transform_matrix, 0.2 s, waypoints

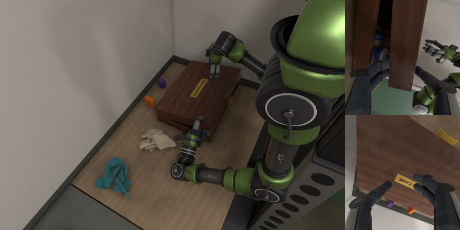R 407 -245 189, 11 0 -99, -53 84 -6, 45, tips 0 -31 145, 12 30 147, -12 31 147. L 330 6 113, 5 -97 -22, 19 -20 96, 46, tips 0 32 145, 12 -31 147, -12 -30 147. Base. Camera 114 593 983, 33 -52 -79, -87 -49 -3
right matrix: -0.838 -0.535 0.107 0.407 -0.538 0.843 -0.004 -0.245 -0.088 -0.060 -0.994 0.189; gripper: 0.045; thumb: 0.000 -0.031 0.145; index: 0.012 0.030 0.147; middle: -0.012 0.031 0.147
left matrix: 0.980 0.191 0.052 0.330 0.091 -0.204 -0.975 0.006 -0.176 0.960 -0.217 0.113; gripper: 0.046; thumb: 0.000 0.032 0.145; index: 0.012 -0.031 0.147; middle: -0.012 -0.030 0.147
base: 0.000 0.000 0.000

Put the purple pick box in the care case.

right matrix: -0.860 -0.497 0.114 0.456 -0.500 0.866 0.001 -0.228 -0.099 -0.056 -0.994 0.184; index: 0.012 0.030 0.146
left matrix: 0.981 0.190 0.048 0.331 0.088 -0.208 -0.974 0.007 -0.175 0.959 -0.221 0.113; gripper: 0.031; thumb: 0.000 0.022 0.143; index: 0.012 -0.022 0.145; middle: -0.012 -0.022 0.145
